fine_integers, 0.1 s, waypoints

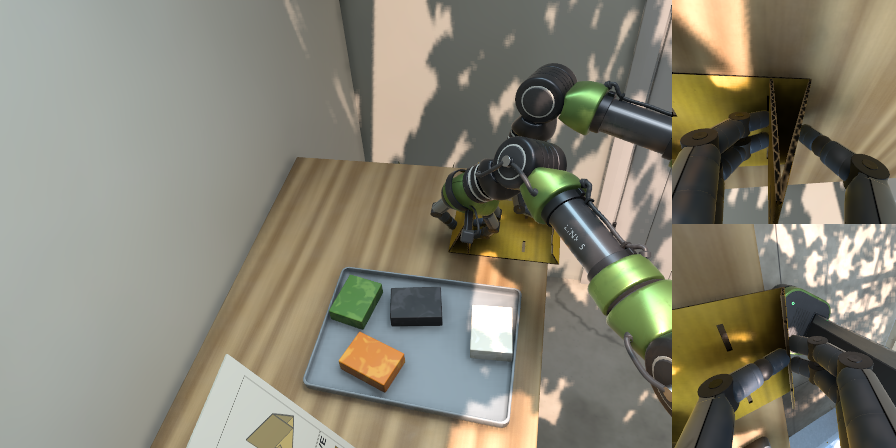R 555 -104 23, -46 -7 -89, -77 -46 43, 0, tips 0 -3 140, 12 11 145, -12 11 145. L 657 4 27, 25 -18 -95, 85 51 12, 23, tips 0 20 144, 12 -20 145, -12 -19 145. Base. Camera 219 551 774, 59 -38 -71, -67 -73 -16
55548,-10396,2318,23988,-14199,-5228,0,0,-334,14042,1152,1117,14547,-1151,1136,14476,65723,394,2653,14107,24506,-504,2298,0,2043,14369,1152,-2005,14505,-1151,-1925,14501,0,0,0

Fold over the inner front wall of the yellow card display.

55902,-10322,1953,24147,-14283,-5127,22,0,471,13638,1152,-467,13866,-1151,-174,13870,65418,435,1231,14195,24645,-555,812,0,38,13606,1151,-424,14039,-1152,-505,14093,-4,20,0
